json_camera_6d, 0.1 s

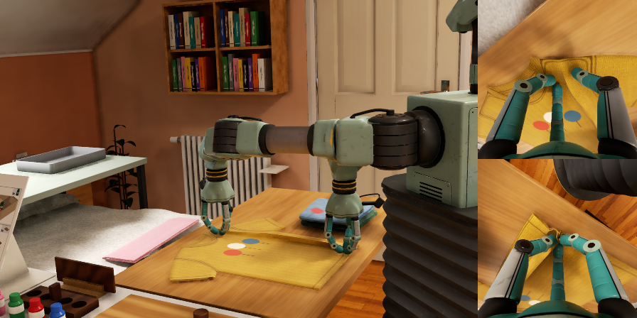R 272 227 1471, 5 98 21, -49 21 -85, 6, tips 0 -8 146, 9 8 146, -10 8 146. L -55 203 1652, 5 97 22, 49 -21 84, 23, tips 0 35 149, 10 -6 146, -10 -6 146. Base. Camera 558, -5 -98 -21
{"right": {"position": [0.272, 0.227, 1.471], "rotation": [0.873, 0.062, -0.484, -0.486, 0.211, -0.848], "gripper": 0.006, "thumb": [0.000, -0.008, 0.146], "index": [0.009, 0.008, 0.146], "middle": [-0.010, 0.008, 0.146]}, "left": {"position": [-0.055, 0.203, 1.652], "rotation": [-0.870, -0.068, 0.488, 0.491, -0.213, 0.845], "gripper": 0.023, "thumb": [0.000, 0.035, 0.149], "index": [0.010, -0.006, 0.146], "middle": [-0.010, -0.006, 0.146]}, "base": [0.000, 0.000, 0.000]}

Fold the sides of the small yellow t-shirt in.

{"right": {"position": [0.272, 0.229, 1.471], "rotation": [0.873, 0.058, -0.484, -0.485, 0.211, -0.849], "gripper": 0.000, "thumb": [0.000, -0.001, 0.142], "index": [0.011, 0.006, 0.147], "middle": [-0.011, 0.006, 0.147]}, "left": {"position": [-0.056, 0.206, 1.651], "rotation": [-0.871, -0.066, 0.488, 0.490, -0.207, 0.847], "gripper": 0.013, "thumb": [0.000, 0.019, 0.147], "index": [0.010, -0.006, 0.147], "middle": [-0.010, -0.006, 0.147]}, "base": [0.000, 0.000, 0.000]}
